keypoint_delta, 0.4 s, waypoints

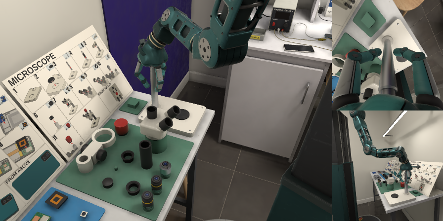R -48 555 831, 1 100 0, 100 -1 -10, 33, tips 0 -26 152, 21 12 152, -21 12 152. Base. Camera 677, -1 63 78, 100 1 0

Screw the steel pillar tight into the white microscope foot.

R500500501510499457487500547t500501500i501501500m499501500 B500500500
